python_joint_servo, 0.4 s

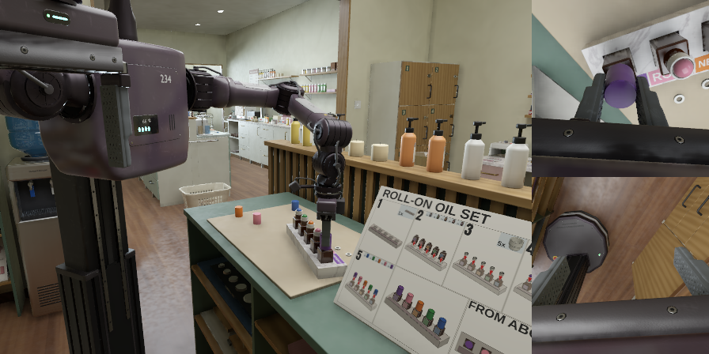R joints -4 132 15 106 -84 42 115, 402 -401 426, 0 0 -100, 0 -100 0, 110. L joints 84 57 -103 103 -73 -8 148, 442 272 104, 0 0 -100, -22 97 0, 30. Torso joints 858. Base. Camera 666 -571 478, -42 88 -23, 90 43 -1
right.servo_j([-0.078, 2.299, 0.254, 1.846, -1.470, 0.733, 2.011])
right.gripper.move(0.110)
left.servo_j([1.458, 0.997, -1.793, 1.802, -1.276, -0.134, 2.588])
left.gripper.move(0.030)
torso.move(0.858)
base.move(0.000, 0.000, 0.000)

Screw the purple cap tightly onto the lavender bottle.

left.servo_j([1.466, 0.995, -1.802, 1.802, -1.274, -0.131, 2.414])
left.gripper.move(0.022)
